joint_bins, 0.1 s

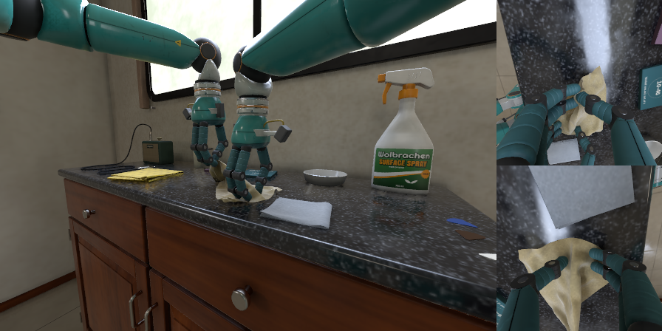R joints 128 -12 -69 24 85 -88 -109, 494 256 838, 4 5 -100, -99 14 -3, 32, tips 0 -25 146, 12 22 146, -12 25 147. L joints 116 95 -85 102 -79 82 31, 517 381 887, 8 0 -100, 100 -3 8, 0, tips 0 4 141, 12 -6 144, -12 -7 144. Torso joints 360. Head 33 8. Camera 169 50 941, 83 54 -14, 55 -84 0

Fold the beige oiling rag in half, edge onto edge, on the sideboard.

128 129 128 130 128 126 128 72 128 128 128 128 128 128 128 128 128 127 129 128 130 128 128 128 0 128 128 128 128 128 128 128 128 128 128 128 128
